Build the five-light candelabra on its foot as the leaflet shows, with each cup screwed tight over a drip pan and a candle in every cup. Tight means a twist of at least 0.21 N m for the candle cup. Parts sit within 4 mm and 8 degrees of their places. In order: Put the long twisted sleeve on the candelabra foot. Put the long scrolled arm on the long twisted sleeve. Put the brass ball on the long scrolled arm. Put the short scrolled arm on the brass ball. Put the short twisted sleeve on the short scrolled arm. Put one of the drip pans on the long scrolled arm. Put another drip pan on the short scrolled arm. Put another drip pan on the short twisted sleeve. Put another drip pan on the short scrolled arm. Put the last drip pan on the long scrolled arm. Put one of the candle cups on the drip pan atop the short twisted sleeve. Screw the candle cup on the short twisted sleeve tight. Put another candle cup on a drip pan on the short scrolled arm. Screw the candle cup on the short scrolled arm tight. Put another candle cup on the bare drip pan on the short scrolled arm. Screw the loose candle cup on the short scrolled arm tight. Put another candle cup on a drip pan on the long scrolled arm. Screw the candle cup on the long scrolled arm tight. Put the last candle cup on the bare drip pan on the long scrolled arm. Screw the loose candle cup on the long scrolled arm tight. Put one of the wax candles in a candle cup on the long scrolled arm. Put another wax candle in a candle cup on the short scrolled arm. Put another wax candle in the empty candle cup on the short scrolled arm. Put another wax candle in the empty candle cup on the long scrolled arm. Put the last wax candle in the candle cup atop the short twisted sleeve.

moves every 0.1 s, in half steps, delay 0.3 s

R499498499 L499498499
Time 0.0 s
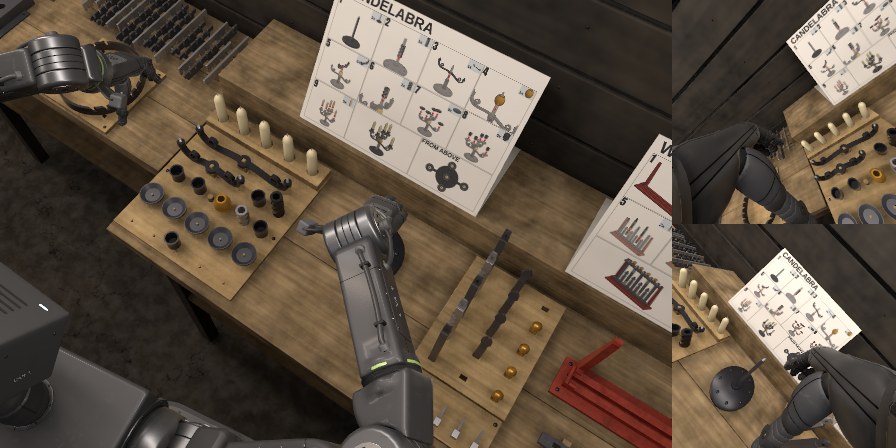C563 R515724364500600500542500591081t513490603i518589604m503589605r489590602l476588586e513670268 L418713423500600500457500410081t513510603i518411604m503410605r489410602l476412586e335686386

hold
Li501500500r500509501l500502501
Lm501500500r500536496l502520506
Li502500500m502500500r502553473l505545497
Lr502542457l506550473
Lr502518463l503530461
Ll502509470
Ll500500487
Lr500500496
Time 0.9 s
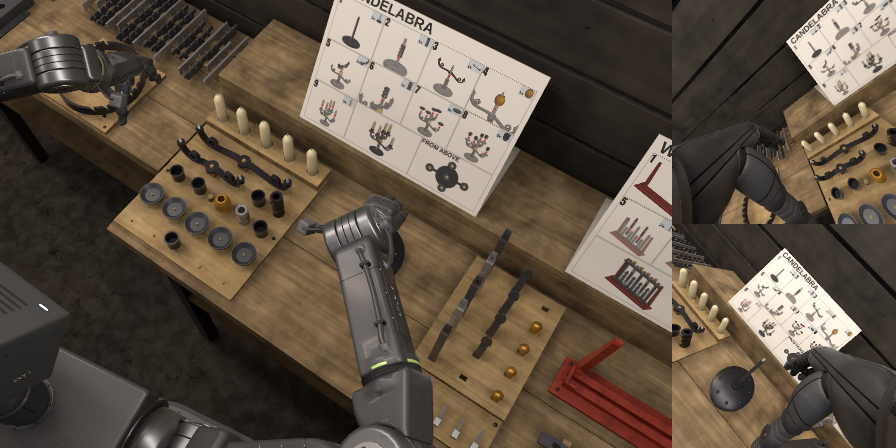C563 R515724364500600500542500591081t513490603i518589604m503589605r489590602l476588586e513670268 L418713423500600500457500410081t513510603i520411604m505410605r491467563l482468564e335686386

R497494497 L497496497r500500498
R497484497e500484503 L497484497e501484501
R499466499e500466503 L497466497r500499499e501468501
R500448497e500452503 L499448499e503452500
R500436497e499446501 L500436497e506446500
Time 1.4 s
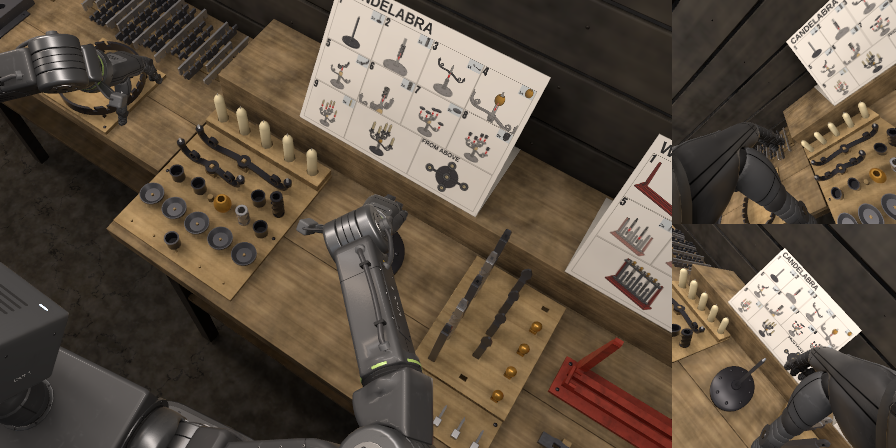C563 R514724364500600500542500591081t513490603i518589604m503589605r489590602l476588586e513670268 L418712423500600500457500410081t513511603i520411604m505410605r491467556l482468551e335685386

R497438497e499446501 L500438497e504446501
R499442499e500446503 L499442499e503448500
R499448499e500448503 L499448499e501450501
R499450499e500448503 L499450499e501450501
R499448499e500448503 L497448497e501450501
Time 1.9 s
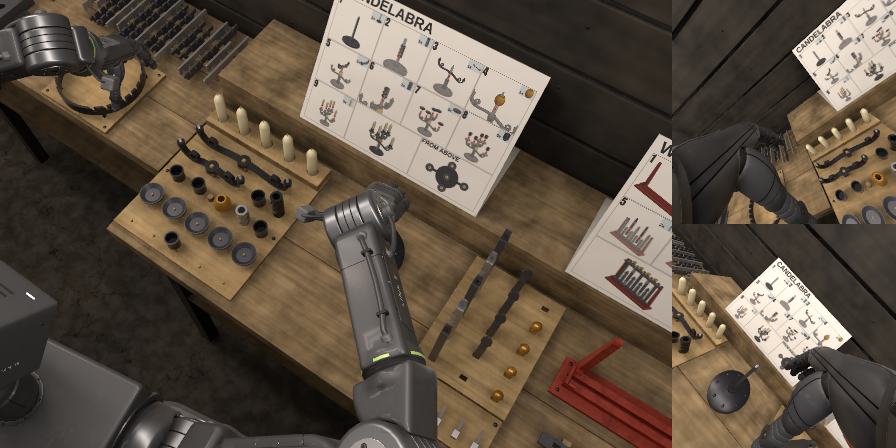C563 R514712364500600500542500591081t513490603i518589604m503589605r489590602l476588586e513659268 L418701423500600500457500410081t513511603i520411604m505410605r492466555l482468551e335674386

R500448497e500448503 L497448497e500450500
R498452496e500450503 L497452497e500450500
R497464497e502454504 L499464499e499456501
hold
R499492499
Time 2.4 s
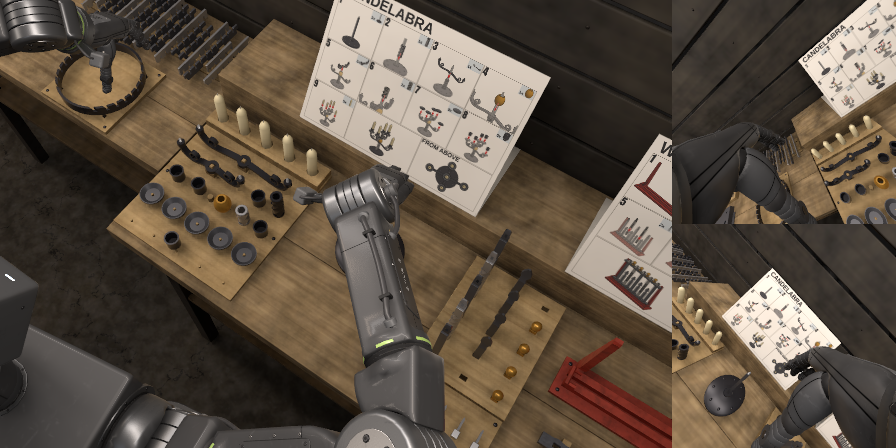C563 R515701364500600500542500591081t513490603i518589604m503589605r489590602l476588586e513647267 L418690423500600500457500410081t513511603i520411604m505410605r492466555l482468551e335663386

hold
hold
hold
hold
B501499496
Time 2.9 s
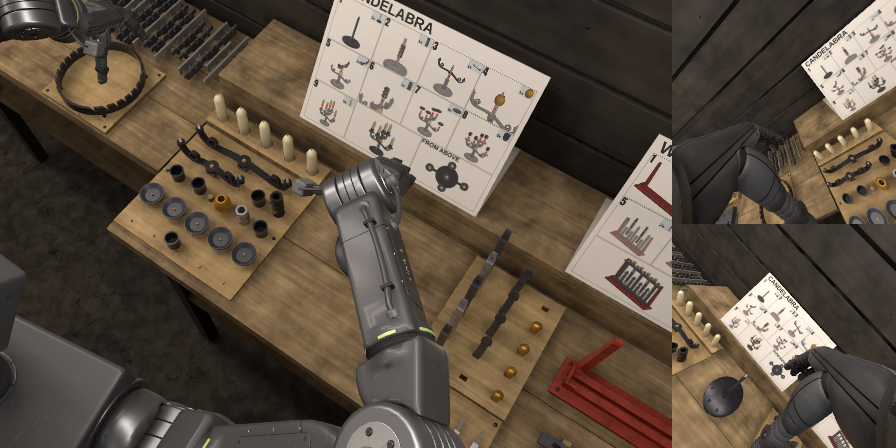C563 R515698364500600500542500591081t513490603i518589604m503589605r489590602l476588586e513644268 L418687423500600500457500410081t513511603i520411604m505410605r492466555l482468551e335660386

B503497485
B505494470
B507490456
B509487445
B511486436
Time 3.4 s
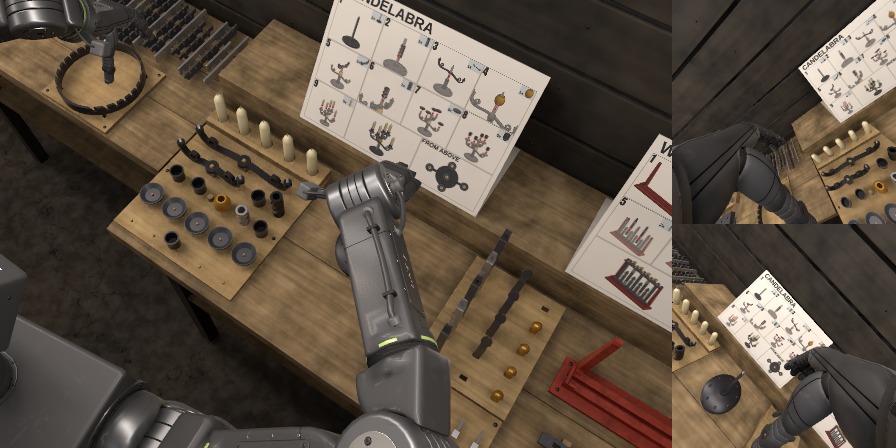C563 R521697357500600500548500588081t513490603i518589604m503589605r489590602l476588586e514644263 L428686422501600500452500413081t513511603i520411604m505410605r492466555l482468551e342660389

B511485431
B511484429
B511484430
B511485435
B509487443
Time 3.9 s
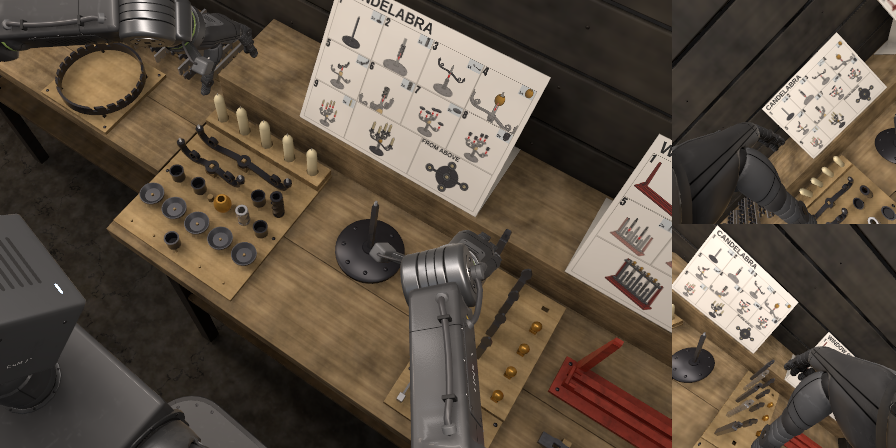C563 R547698325500600500568500573081t513490603i518589604m503589605r489590602l476588586e516644236 L473686411500600500431500428081t513511603i520411604m505410605r492466555l482468551e379660401

B508490453
B506493466
B503496481
hold
hold
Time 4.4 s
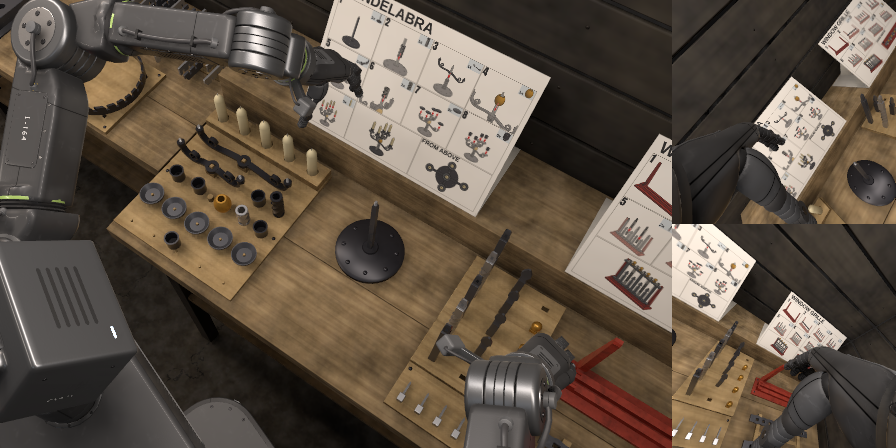C563 R559698299500600501580500560081t513490603i518589604m503589605r489590602l476588586e512644215 L502686397500600500420500440081t513511603i520411604m505410605r492466555l482468551e411660404

hold
hold
hold
hold
hold
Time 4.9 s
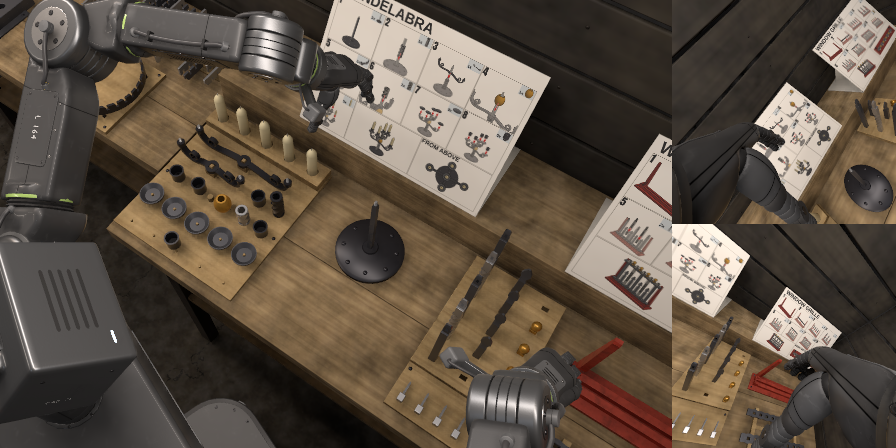C563 R559697298500600500581500559081t513490603i518589604m503589605r489590602l476588586e512644214 L503686396500600500419500441081t513511603i520411604m505410605r492466555l482468551e413660404

hold
hold
L500504500499500499500
L503516503494502498500
L507536507490504496500
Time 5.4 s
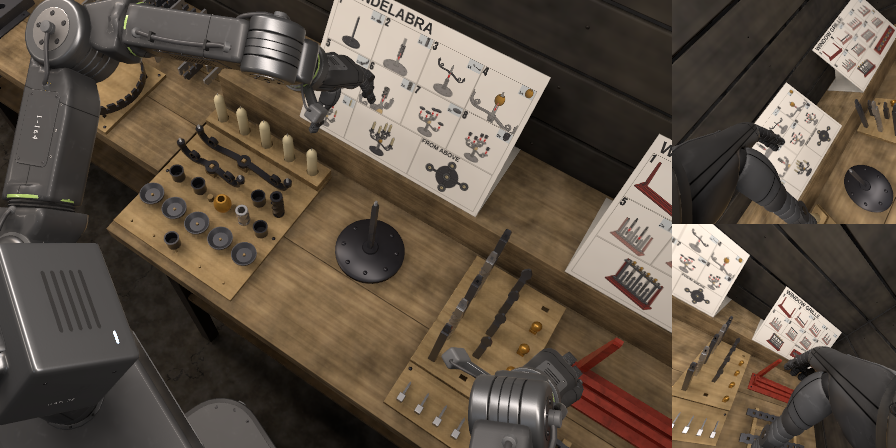C563 R559697298500600500581500559081t513490603i518589604m503589605r489590602l476588586e512644214 L503686396500600500419500441081t513511603i520411604m505410605r492466555l482468551e412660404

L512558511483504493500e498550520
L515580516478504489500e496570526
L515600522474504485500e488588529
L510618525468502482500e478600528
L502632528465500479500e465612525
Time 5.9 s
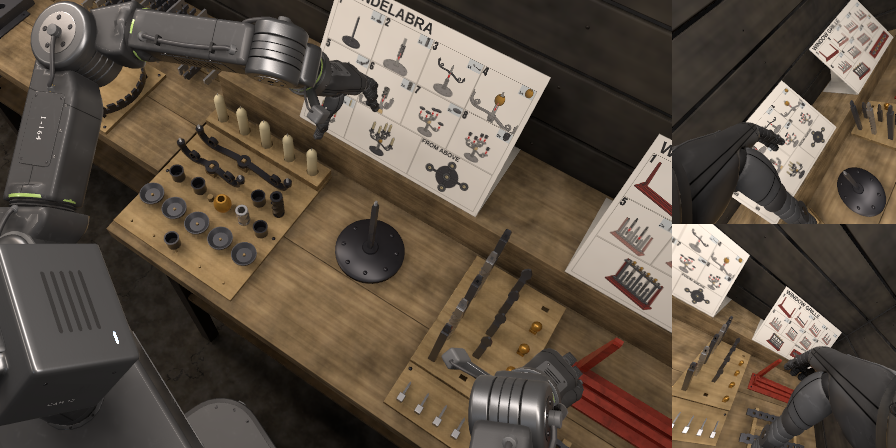C563 R559697298500600500581500559081t513490603i518589604m503589605r489590602l476588586e512644214 L506698398505599489417497444081t513511603i520411604m505410605r492466555l482468551e412667407

L491644532466496478500e452616518
L475652534467492476500e437614508
L458654535470488476500e425604500
L441654536473484479500e414596491
L426646536479482481500e413578484
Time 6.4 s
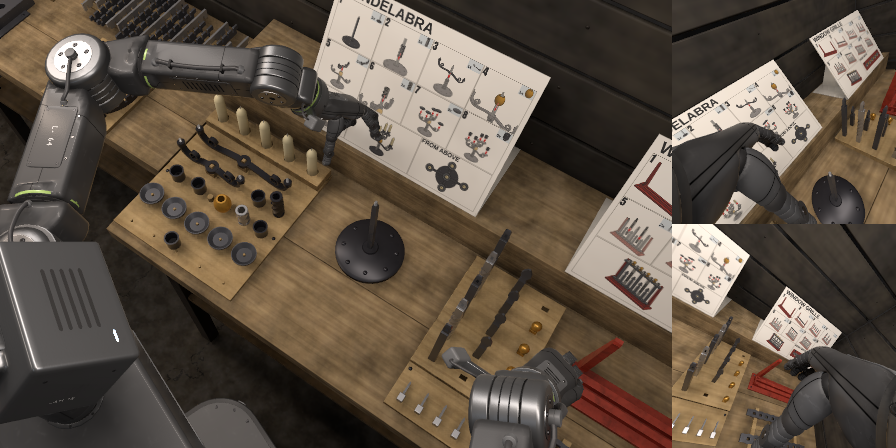C563 R559698298500600500581500559081t513490603i518589604m503589605r489590602l476588586e512644214 L506724403518593467418496444081t513511603i520411604m505410605r492466555l482468551e404690412

L414636533485482484500e411566477
L407624527491484486500e413548474
L405608523494486489500e419530474
L406592516497488492500e426514475
L413576511500490494500e439504478
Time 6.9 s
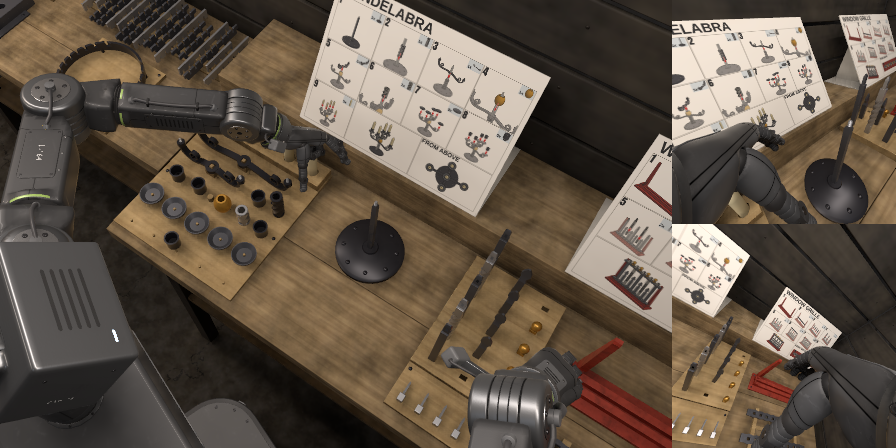C563 R559697298500600500581500559081t513490603i518589604m503589605r489590602l476588586e512644214 L492756411535583456424497435081t513511603i520411604m505410605r492466555l482468551e384707408

L422558506e452498482
L438544504501496499500e464494487
L455528500e478494491
L473516500e488498495
L487506499
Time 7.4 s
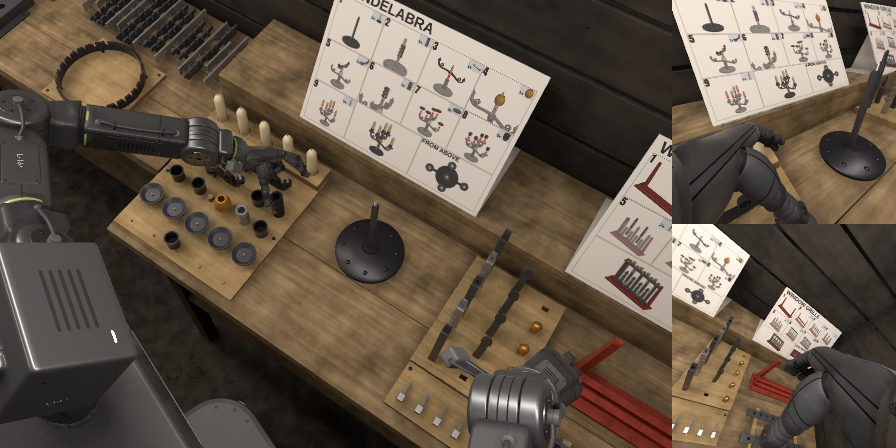C563 R559697298500600500581500559081t513490603i518589604m503589605r489590602l476588586e512644214 L473773414542581458429500430081t513511603i520411604m505410605r492466555l482468551e371708404

hold
L497500497
hold
hold
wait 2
L500498497
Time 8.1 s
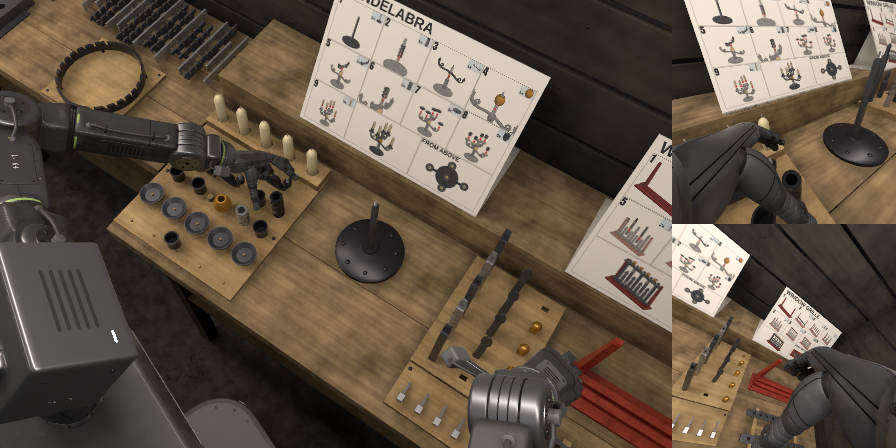C563 R559697298500600500581500559081t513490603i518589604m503589605r489590602l476588586e512644214 L470774414542581458429500429081t513511603i520411604m505410605r492466555l482468551e369707403

L498498496
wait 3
Lt500497501i500506501m500503500
L500498497501498499500t500491501i500512501m500509500
Lt500488501i500514500m500512500
L500500497t500488500i500511500m500512500
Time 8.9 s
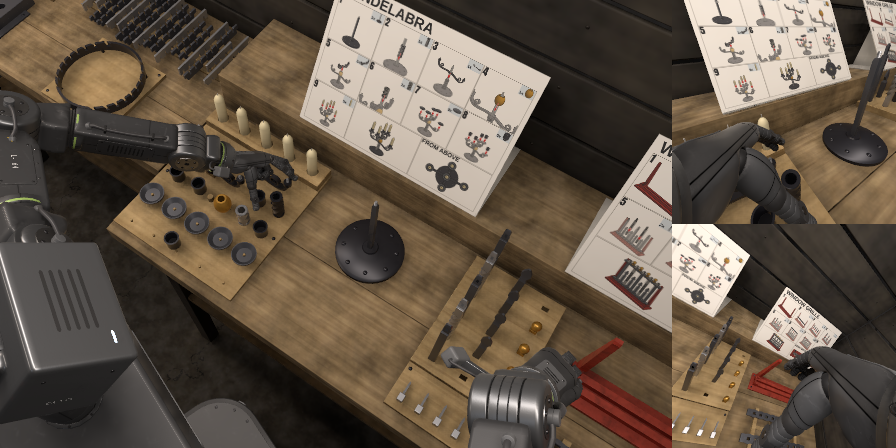C563 R559697298500600500581500559081t513490603i518589604m503589605r489590602l476588586e512644214 L470774414542581458429500429081t513509604i520415605m505412605r492466555l482468551e369707403

L499510499t500489500i500505500m500512500
L499520499t500495500i500505500m500505500
L499528499t500495500m500505500
L500530497t500493500i500503500m500502500l501499499
L500520497500502500500t500499500i500502500m500502500
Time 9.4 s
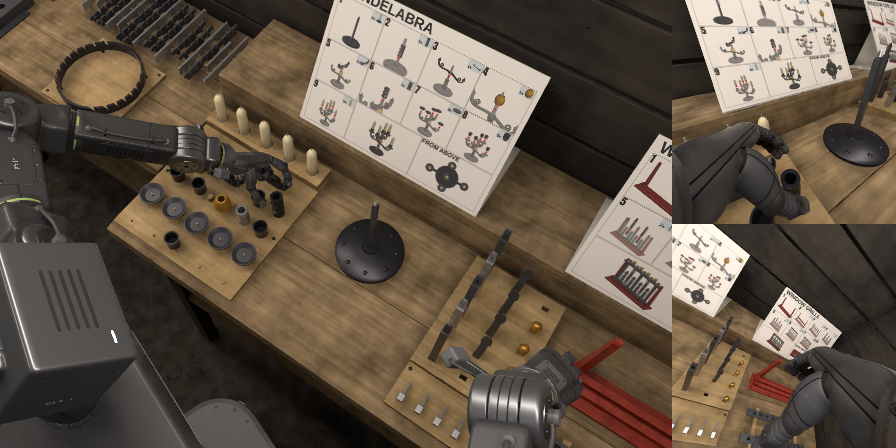C563 R559697298500600500581500559081t513490603i518589604m503589605r489590602l476588586e512644214 L470776414542581459430501429052t513493605i520429605m505429605r492466555l482468551e369708403

Lt500495500i500507500m500506500
L499500499501502499500t500491500i500512500m500512500
Lt500489500i500512500m500512500
L499500499500502500500t500489500i500505500m500508500
Lt500496500i500504500m500505500
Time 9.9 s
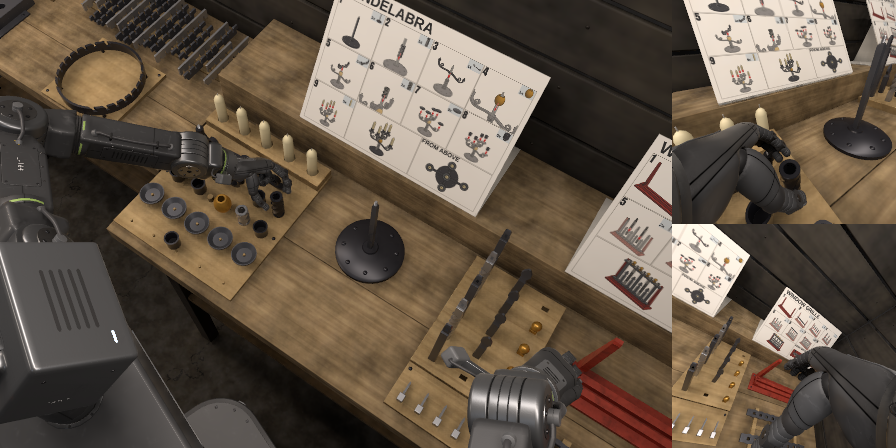C563 R559697298500600500581500559081t513490603i518589604m503589605r489590602l476588586e512644214 L470780413542581459429501430036t513486605i520438605m505436605r492466555l482467550e370710403

L499498499500502500500t500500499i500501500m500502500
L499498499t501489497i499507498m500505498r500500499l500500499
Lt502477492i498512496m500510495r500500497l500500498
Lt503471489i498515495m499513494
Lt503473489r500500498l500500498
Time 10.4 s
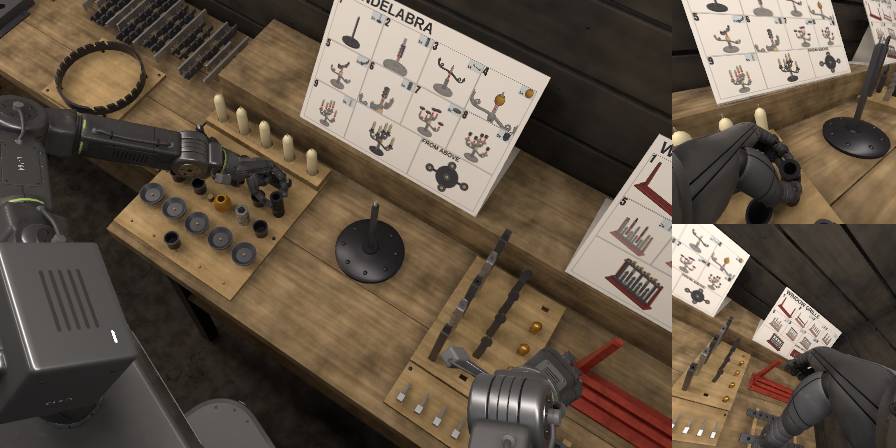C563 R559697298500600500581500559081t513490603i518589604m503589605r489590602l476588586e512644214 L470780414542581458428501430021t513478604i520445605m505445605r492466555l482467550e371710403

R497500497500498500500 L500494497t503473489i498515495m499513495r500500498l500500498
R490502502500488500500 L500476497r500500498
R483506507500476500500 L500452497t502475490i498514495r500500498l501499498
R477510511500464500500 L505430494501500501500t502477491i499513495m501512495r500500498
R474512514500456500500 L514418491t502479492i499512496m501511496r500500498l500499498
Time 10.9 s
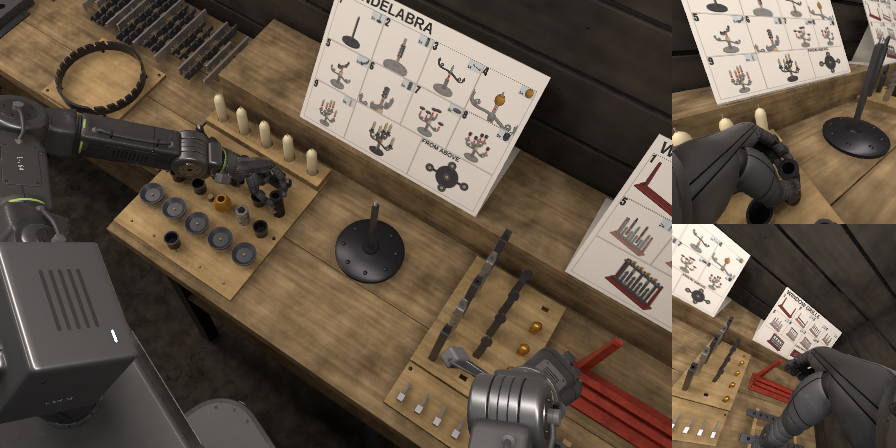C563 R559698298500600500579500561081t513490603i518589604m503589605r489590602l476588586e512644214 L470779414542581458428501430018t513476604i520446605m504446605r492466551l482467546e370710403

R471516514500454500500 L537408479504500504500t502481493i498510497m500510496r500499498
R474518514500454500500 L561402471506500505500t501482494i498509497m499509496r500499498l500500498
R474520514501452501500 L579400463507498507500t501483495m499509497l500499499
R475524513501452501500 L587402459507498507500i499509497r500499499
R477526511501454501500 L592404456507498507500m500508497
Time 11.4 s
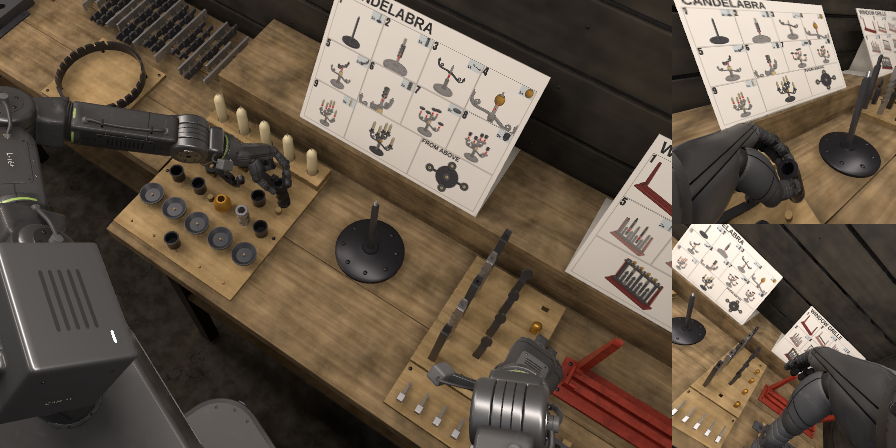C563 R553701302500600500557500582081t513490603i518589604m503589605r489590602l476588586e516650212 L476762411540583460428501430018t513476604i520446605m505445605r492465548l482465544e370705404

R478526510501454501500 L595408453507500507500t502483495i498508498
R482528508501454501500 L598412453507500507500e619520520
R483530507501452499500 L601416453507500507500i498509497e631510515
R486534506501452499500 L601418453507500507500e638500507
R489534503500454500500 L599424452507498507500e637494499
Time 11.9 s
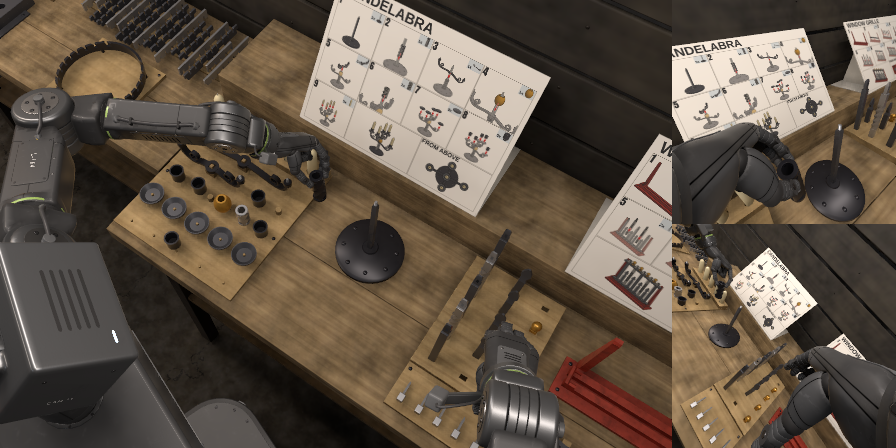C563 R549706305500600500524500597081t513490603i518589604m503589605r489590602l476588586e521657212 L496742402535587465429501430018t512477604i520446605m505446605r492464547l482464543e389712408

R490534502501454501500 L585442458e616488493
R493532499501458501500 L567460466504500501500e587482492
R494522500501470501500 L540478479e551484494
hold
R494500500
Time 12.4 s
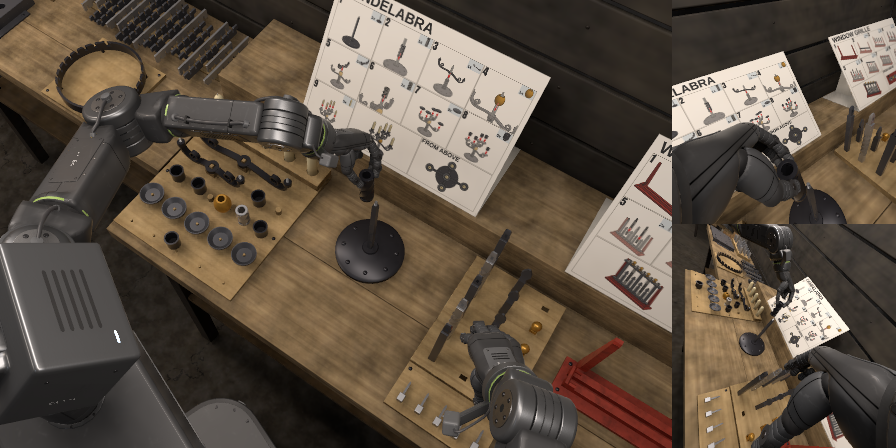C563 R547714306500600500489500599081t513490603i518589604m503589605r489590602l476588586e525664214 L517728393531590469429500429018t512477604i520447605m505446605r492464547l482464543e415710408

L496498499t502482494
hold
hold
Lt503481494m500509496
L497498500i498510497
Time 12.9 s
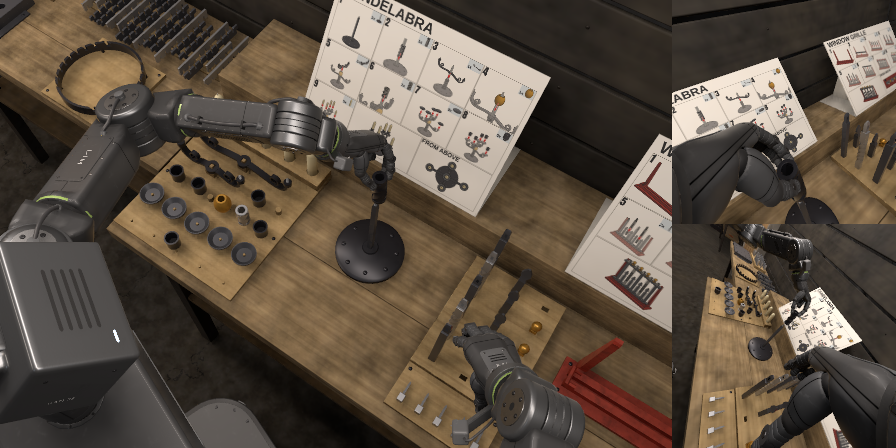C563 R547715306500600500482500598081t513490603i518589604m503589605r489590602l476588586e526665215 L519727392532590469429501430018t512477604i520446605m505446605r492464547l482464543e418709408

R497498497 L496498502
hold
hold
hold
L499500499
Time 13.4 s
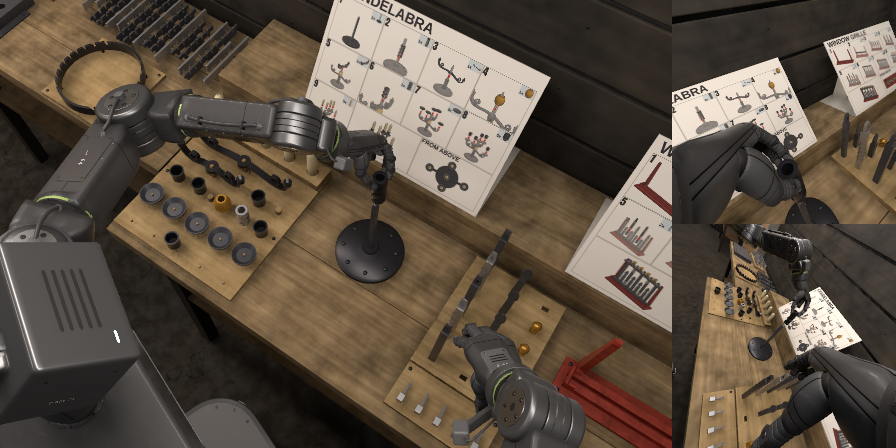C563 R547715306500600500482500598081t513490603i518589604m503589605r489590602l476588586e526665215 L519727392532590469429501430018t513477604i519446605m505446605r492464547l482464543e418709408

L499504499500500503500t501481494
L497508497
L497510497
L497510497501500501500
R496498499 L497510497
L497512497
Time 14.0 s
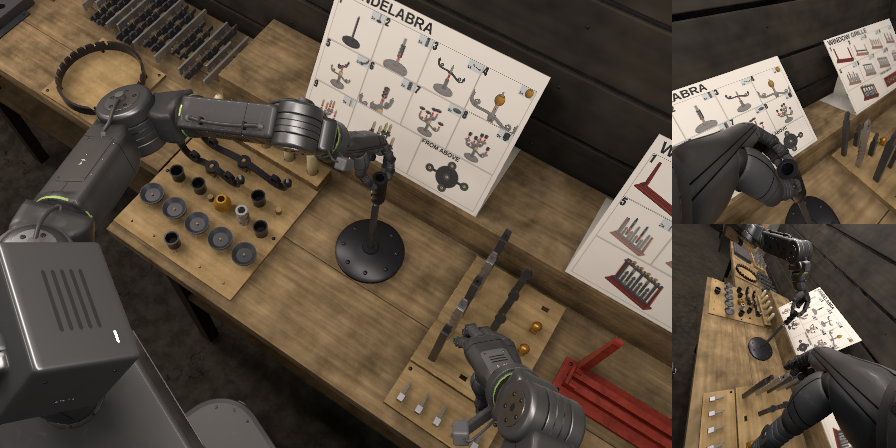C563 R547715306500600500482500598081t513490603i518589604m503589605r489590602l476588586e526665215 L519728392531590469429500430018t513477604i519446605m505446605r492464547l482464543e418709408

L496512499
L497512500
L497512500
L497512500t500481494
L496512499
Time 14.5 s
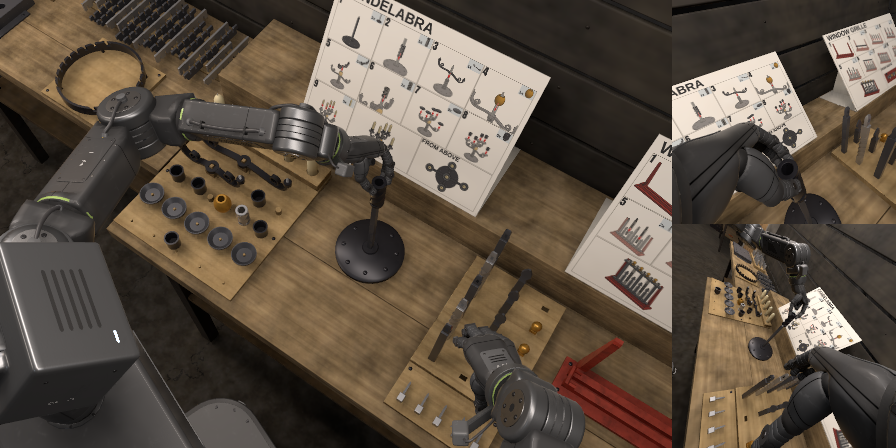C563 R547715306500600500482500598081t513490603i518589604m503589605r489590602l476588586e526665215 L519731391530591470429500430018t513477604i519446605m505446605r492464547l482464543e418711407

L496512499
L497512497
L499510499
L499506499
hold
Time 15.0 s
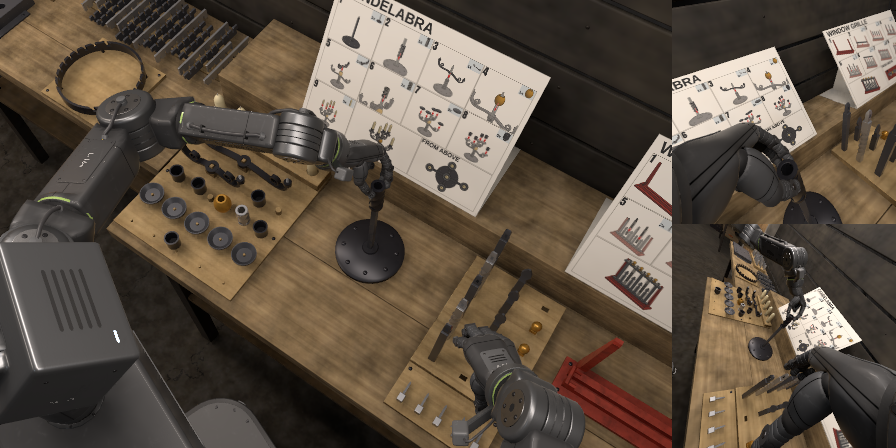C563 R547715306500600500482500598081t513490603i518589604m503589605r489590602l476588586e526665215 L519734391530591470429500430018t512477604i519446605m505446605r492464547l482464543e417712407

hold
hold
L497524500
L497554500
L497582500
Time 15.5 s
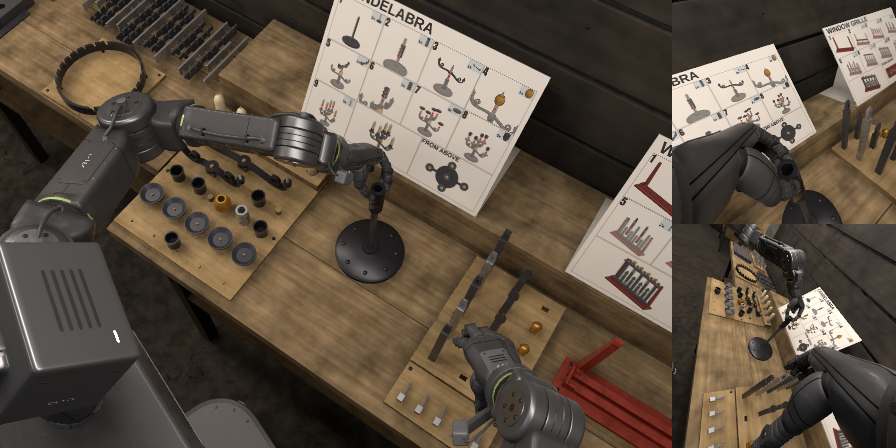C563 R547715306500600500482500598081t513490603i518589604m503589605r489590602l476588586e526665215 L519735391530591470429500430018t512477604i519447605m505446605r492464547l482464543e417713407

L497594500
L497600500e492538488
L497600500e495534488
L497600500
L497598500
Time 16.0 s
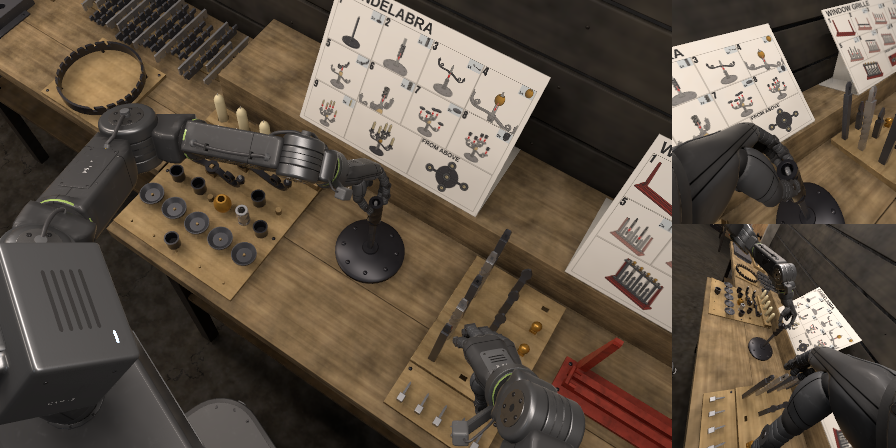C563 R547715306500600500482500598081t513490603i518589604m503589605r489590602l476588586e526665215 L519752391530591470429500430018t512477604i519447605m505446605r492464547l482464543e415720405

L497592500
L496580499i499509497m500508498
L496552499
hold
Lt502482494m500508497
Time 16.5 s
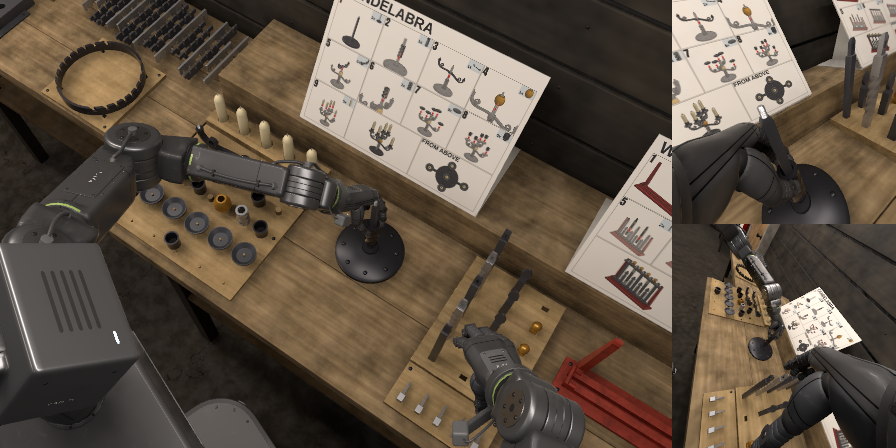C563 R547715306500600500482500598081t513490603i518589604m503589605r489590602l476588586e526665215 L519773391530591470429500430018t512477604i519447605m505446605r492464547l482464543e414728401

Lt501483495
Lt501484495i499508497m500507497
Lt501488497i499506498m500505498
L497500500500498500500t500496499i500502499m500502499
Lt500501500i500499500m500499500
L497500500500498500500t500501500i500499500m500499500
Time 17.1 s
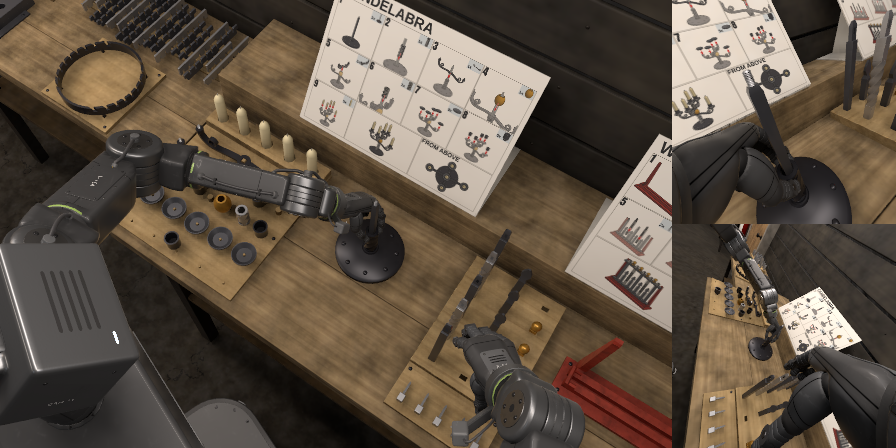C563 R547715306500600500482500598081t513490603i518589604m503589605r489590602l476588586e526665215 L519776391530591470429500430018t512477604i520447605m505446605r492464547l482464543e414729401

L496498502t500502500i499498500m500498500
L484488512t500502500i499498500m500497500
L466476529t500506500i500494500m500494500r500500501l500501501
L442466547t500508500i500491500m500491500r500501504
L420464563500502500500t500501500i500497500m500498500r500501503l501502503
